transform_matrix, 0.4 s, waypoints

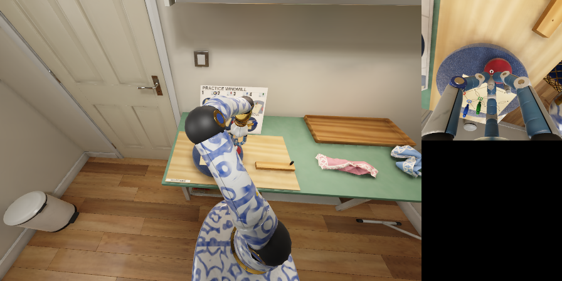R 515 9 921, 0 0 -100, -99 14 0, 8, tips 0 -13 146, 10 5 146, -11 6 146. Base. Head 0 50. Camera 17 151 1539, 64 0 -77, 0 -100 0
matrix: -0.140 -0.990 0.002 0.515 -0.990 0.140 0.005 0.009 -0.005 -0.001 -1.000 0.921; gripper: 0.008; thumb: 0.000 -0.013 0.146; index: 0.010 0.005 0.146; middle: -0.011 0.006 0.146
base: 0.000 0.000 0.000
head: -0.001 0.878

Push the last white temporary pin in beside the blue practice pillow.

matrix: -0.140 -0.990 0.002 0.515 -0.990 0.140 0.005 0.009 -0.005 -0.001 -1.000 0.916; gripper: 0.000; thumb: 0.000 -0.008 0.144; index: 0.005 0.002 0.144; middle: -0.006 0.002 0.144
head: -0.004 0.879
